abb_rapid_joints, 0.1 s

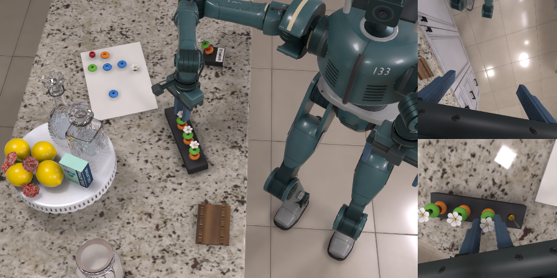R joints 85 77 -72 112 -92 98 51, 416 -381 102, 14 -4 -99, -28 -96 0, 24. L joints 136 35 -99 77 -56 115 -133, 434 207 353, 0 0 -100, 0 100 0, 110. Torso joints 377. Base. Camera 1266 259 1526, -48 -31 -83, -55 84 0
T_ROB_R: MoveAbsJ [85.5,76.9,-71.5,112.2,-91.9,98.3,51.0], vmax, fine, tool0;
T_ROB_R: g_MoveTo 23.5;
T_ROB_L: MoveAbsJ [135.5,34.9,-98.8,76.9,-56.3,114.8,-133.3], vmax, fine, tool0;
T_ROB_L: g_MoveTo 110.0;
Set_torso [376.8];
Set_base [0.0,0.0,0.0];

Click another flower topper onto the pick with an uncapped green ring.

T_ROB_R: MoveAbsJ [84.5,77.2,-72.0,112.4,-92.5,97.0,50.9], vmax, fine, tool0;
T_ROB_R: g_MoveTo 12.8;
T_ROB_L: MoveAbsJ [135.5,34.8,-98.9,76.8,-56.3,114.8,-133.3], vmax, fine, tool0;
